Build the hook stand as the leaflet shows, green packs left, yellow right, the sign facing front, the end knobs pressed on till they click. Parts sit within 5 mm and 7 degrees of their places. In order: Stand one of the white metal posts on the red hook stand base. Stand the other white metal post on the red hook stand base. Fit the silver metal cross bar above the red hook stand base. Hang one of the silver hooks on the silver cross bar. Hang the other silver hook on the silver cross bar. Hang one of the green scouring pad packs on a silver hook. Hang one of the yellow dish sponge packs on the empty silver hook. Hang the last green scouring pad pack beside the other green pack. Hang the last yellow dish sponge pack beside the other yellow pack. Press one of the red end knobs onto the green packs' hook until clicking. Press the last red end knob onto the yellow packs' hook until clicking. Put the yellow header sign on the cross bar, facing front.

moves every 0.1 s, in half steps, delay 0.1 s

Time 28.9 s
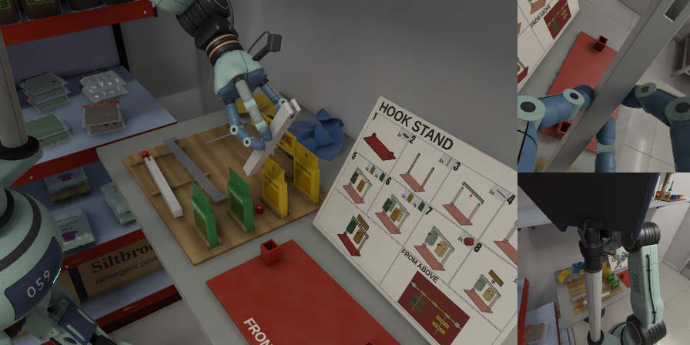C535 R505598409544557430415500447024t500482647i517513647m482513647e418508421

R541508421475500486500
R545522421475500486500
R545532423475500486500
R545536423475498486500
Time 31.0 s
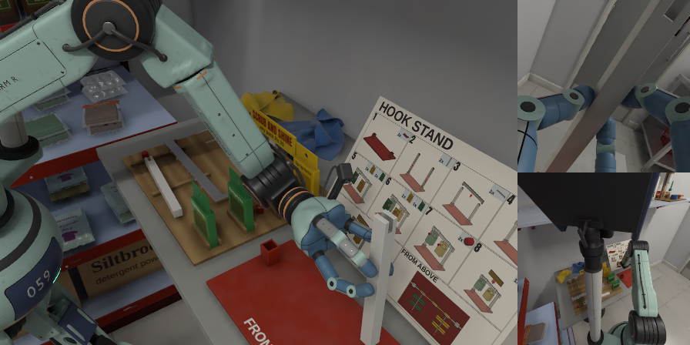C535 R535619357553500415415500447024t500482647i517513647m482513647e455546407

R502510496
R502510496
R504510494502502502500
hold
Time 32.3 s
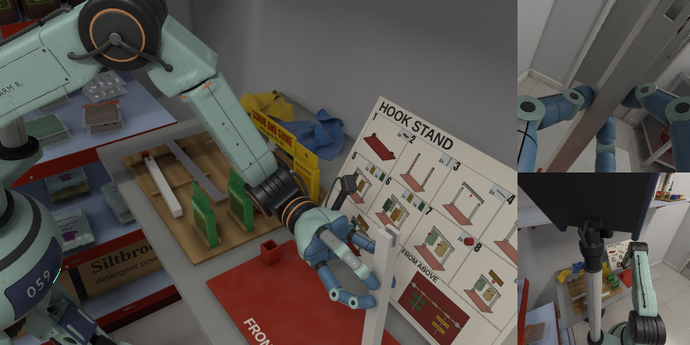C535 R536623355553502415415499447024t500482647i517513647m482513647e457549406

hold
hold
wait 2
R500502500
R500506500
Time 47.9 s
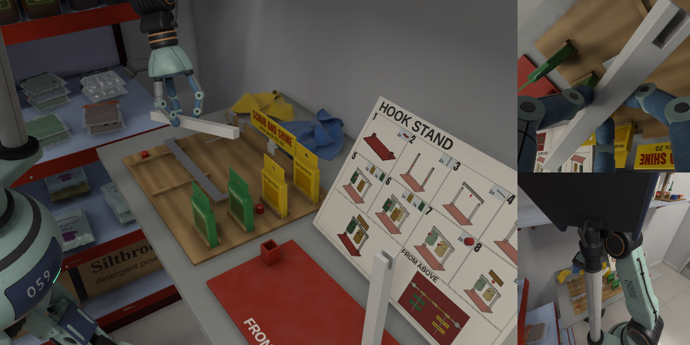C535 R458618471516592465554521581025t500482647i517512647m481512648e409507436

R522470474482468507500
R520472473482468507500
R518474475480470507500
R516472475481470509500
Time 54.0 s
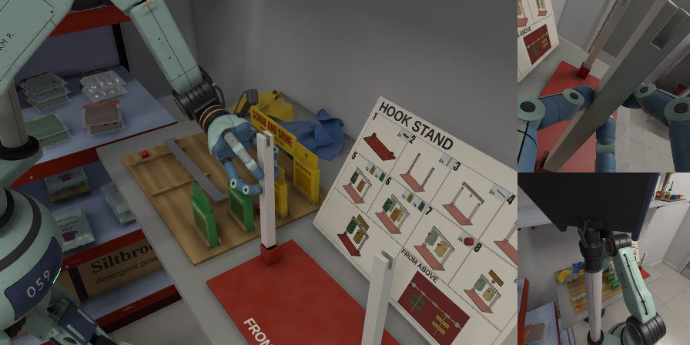C535 R500618413552522418416501446024t500482647i516512647m482513647e436527438

hold
R500500500
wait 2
R502500498
hold
R502500498
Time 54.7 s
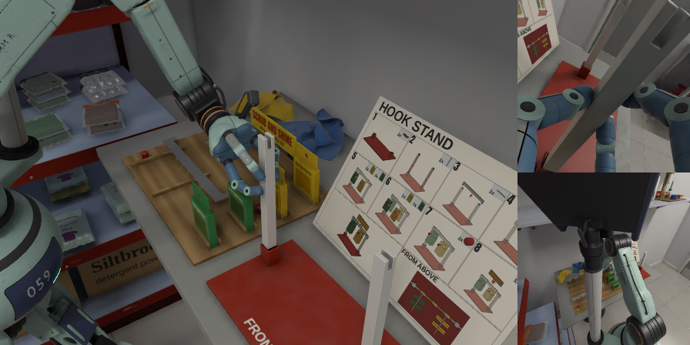C535 R500619413552522418416501446024t500482647i516512647m482513647e437528438

hold
R500500500
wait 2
R500500502
hold
R500502500
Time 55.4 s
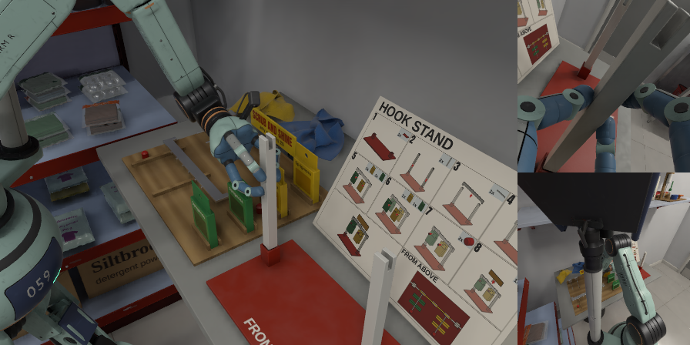C535 R501619412552522418416501446024t500482647i516512647m482513647e437528438

R500506500
R500510500
R500510500
hold
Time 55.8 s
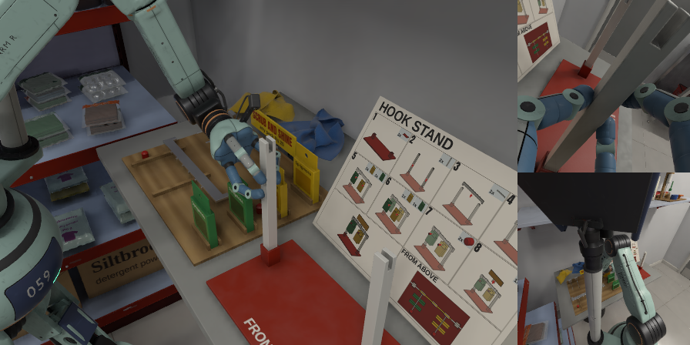C535 R501621412552522418416500446024t500482647i516512647m482513647e438529439

hold
hold
R500508502
R500516504
R500520504
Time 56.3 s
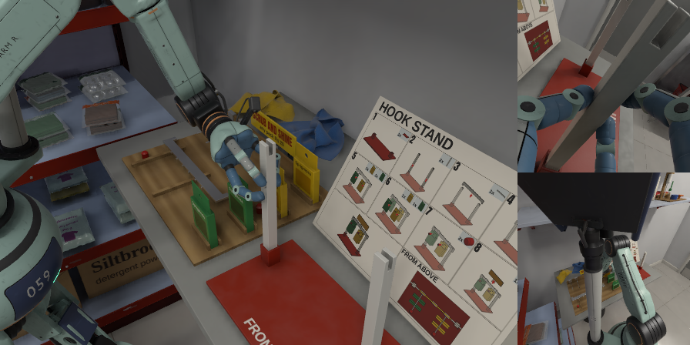C535 R501622413552522418416501446024t500482647i516512647m482513647e438530439

R500518502
R500518500
R498518500
R498512500
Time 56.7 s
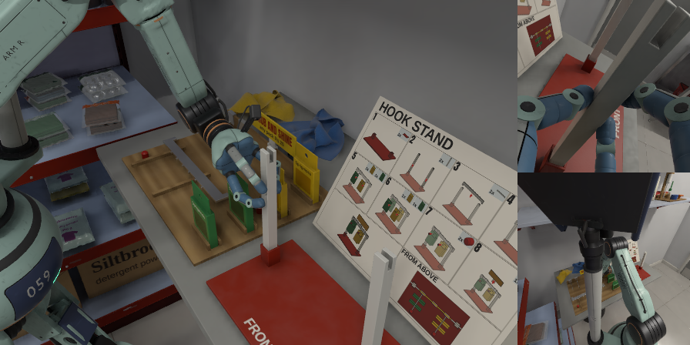C535 R501626413552522418416501446024t500482647i516512647m482513647e440533441

R500504500
hold
hold
R498504500
R498510500
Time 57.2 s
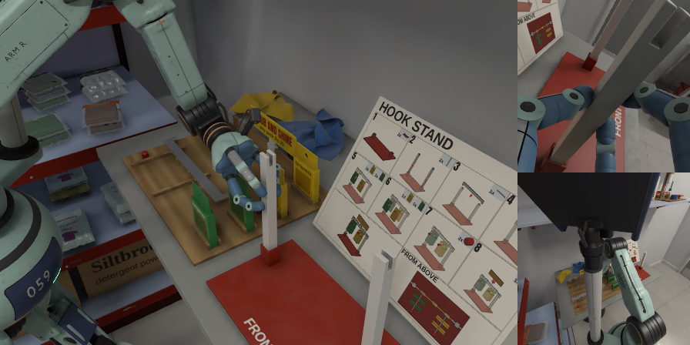C535 R501628413552522418416501446024t500482647i516512647m482513647e441534441

R500512500
R500510500
hold
R500504500
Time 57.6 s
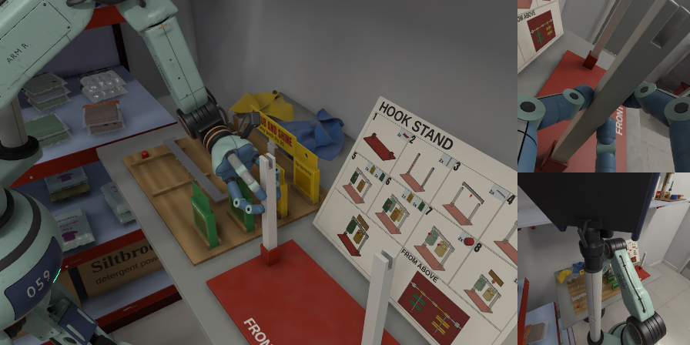C535 R500629413552521418416501446024t500482647i517512647m483513647e442536442

R502502500
R502500500
R500500500
hold
R500500500
hold
Rt500514494i496491497m504491497
Rt500505498i499497499m501497499
Rt500499500i501500500m499500500
Rt500497500i503501500m497501500
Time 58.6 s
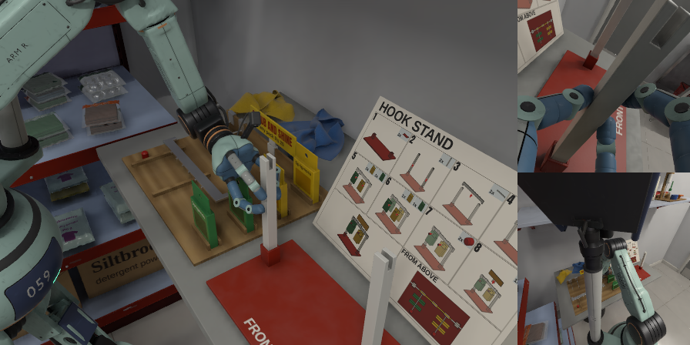C535 R501629413552522418416501446025t500481647i517513647m482514647e442536441

Rt500495500i505502500m495502500
Rt500484498i515506499m486506499
Rt500486499m487505499
Rt500492500i507502500m493502500
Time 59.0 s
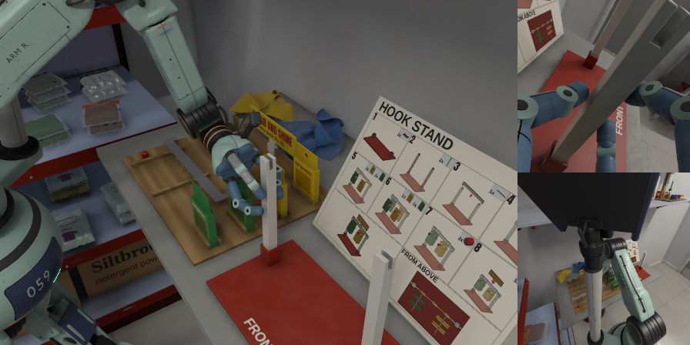C535 R501629413552522418416501446046t500470647i526517647m474517647e442536441

Rt500499500m499499500
hold
Ri499499500
Rm501499500
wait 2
R493486509
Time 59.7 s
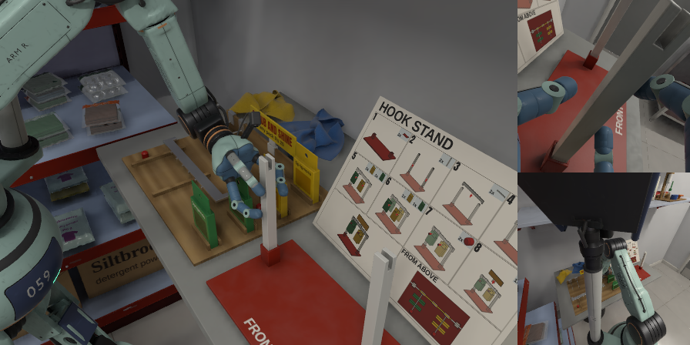C535 R501629413552522418416501446052t500466647i530517647m470517647e442536441

R485470521
R473452538504502496500
R465442547510506493500
R471456544517514489500
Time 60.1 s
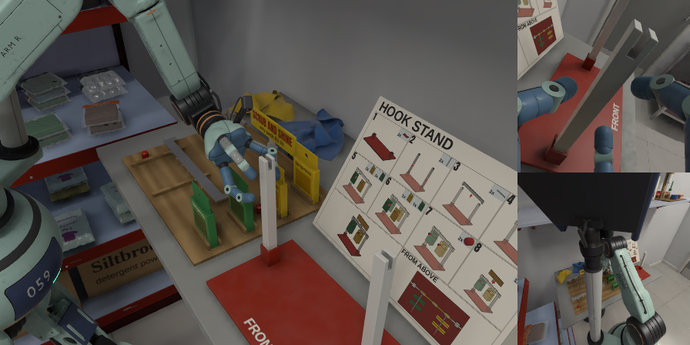C535 R496622419552523418415504447052t500466647i529517647m471517647e437531443

R480478533523518484500
R486490529527520482500
R484492529527520482500
R484492529527520482500
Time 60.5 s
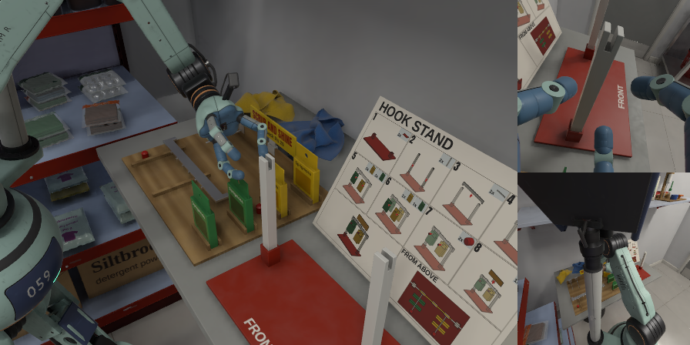C535 R492617426545532416411522460052t500466647i529517647m471517647e431525444

R484492529527520482500
R486494529527520484500
R486494529527520484500
R484494529527520482500
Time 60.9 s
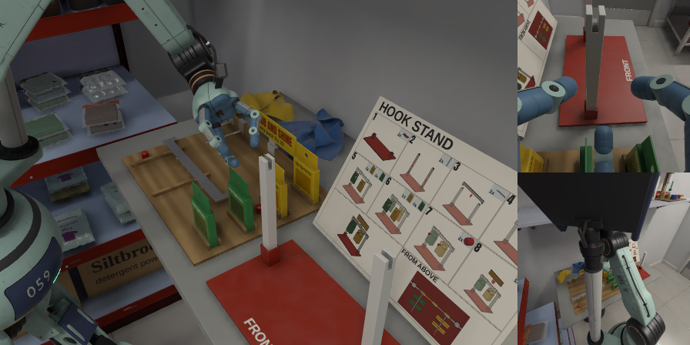C535 R487616433536545418411541483052t500466647i529517647m471517647e426521444

R482496529527520482500
R482500529525522482500
R484504529523524484500
R484506531523526484500
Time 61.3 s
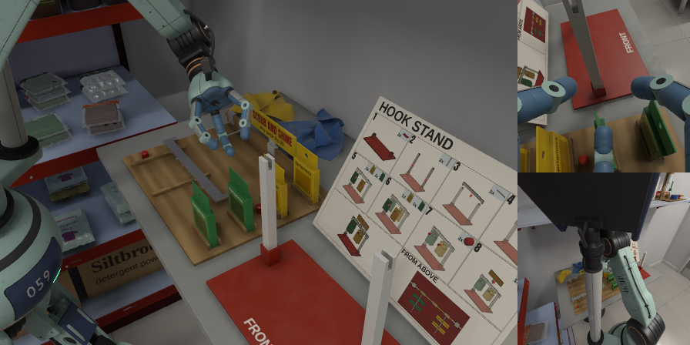C535 R483616440530555422416554506052t500466647i529517647m471517647e424519444

R482506531523526484500
R484508531521526484500
R484508533521526484500
R486508533521526484500
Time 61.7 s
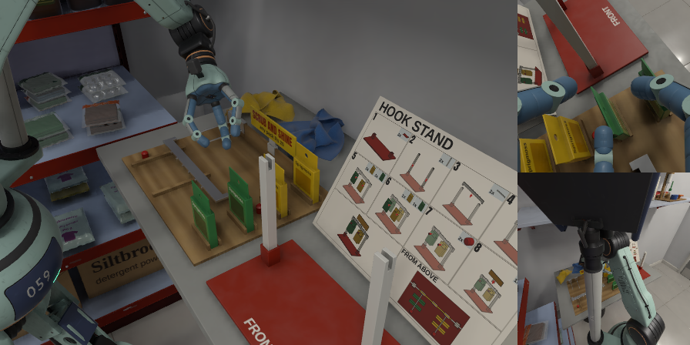C535 R480618447523564427427561531052t500466647i529517647m471517647e423519445

R486506531523526484500
R484506529523526484500
R482506529521526484500
R484508529521526484500
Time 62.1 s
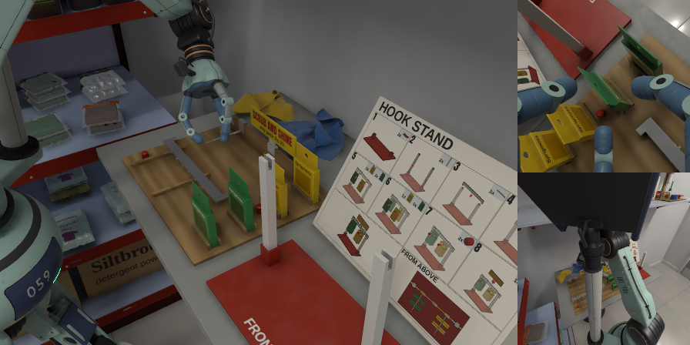C535 R476619453518572433441562551052t500466647i529517647m471517647e422518444

R484508529521528486500
R484512531521528486500
R484516531519530489500
R484520531517532489500
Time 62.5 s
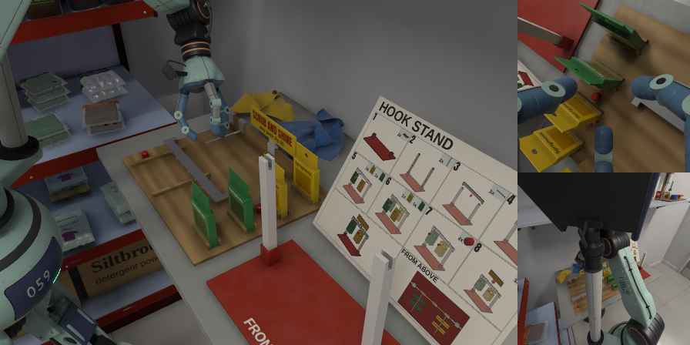C535 R473621460513580442460558571052t500466647i529517647m471517647e421517444

R484520531517532489500
R486518531517530489500
R486516531517532489500
R484516531517532491500
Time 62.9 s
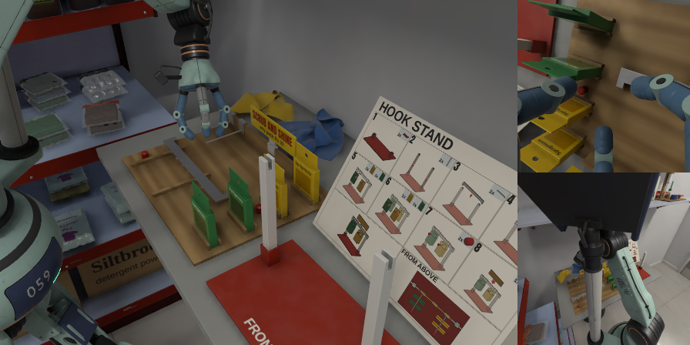C535 R469626468507587451487550586052t500466647i529517647m471517647e421518446

R482518531519530491500
R482518531517530489500
R480518531517532489500
R482520531517532491500
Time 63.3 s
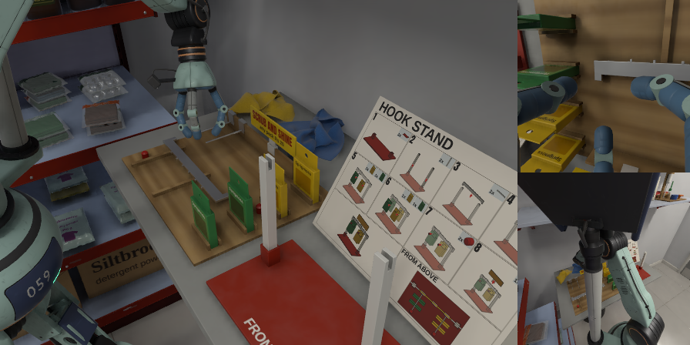C535 R465630475504592461512538592052t500466647i529517647m471517647e420518446

R486522529517532491500
R490524523516532493500
R491526519516534495500
R491526519516534495500
